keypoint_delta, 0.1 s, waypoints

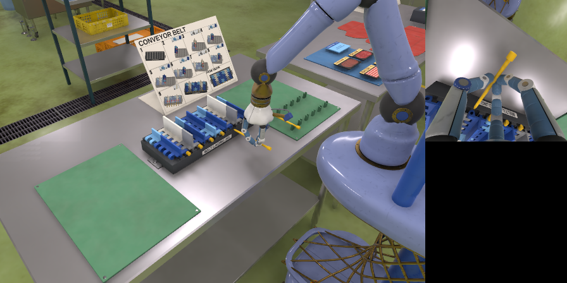R 142 678 855, -1 100 1, -72 0 -69, 4, tips 0 -13 146, 7 5 145, -6 5 145. Base. Camera 725, 0 62 78, 100 0 0

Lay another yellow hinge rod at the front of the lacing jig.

R500499500493500500499500506t500507497i496496497m505495497 B500499500
